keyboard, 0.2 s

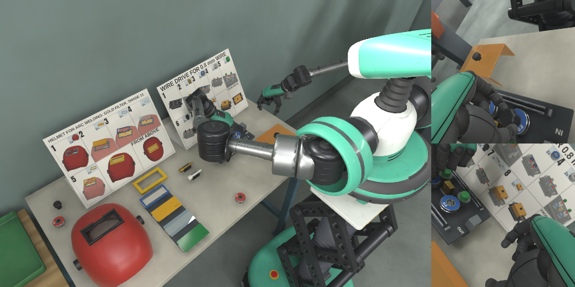R 221 880 1012, 0 100 0, -90 0 44, 32, tips 15 14 124, 15 79 125, 6 44 74, -10 40 66, -21 39 59. L 33 928 895, 0 100 1, -100 0 0, 11, tips 17 -29 124, 16 -65 125, 7 -45 63, -10 -43 56, -22 -42 51. Base. Camera 1032, 0 73 68, 100 0 0

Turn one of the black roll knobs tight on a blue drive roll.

L> d1 e23 x11
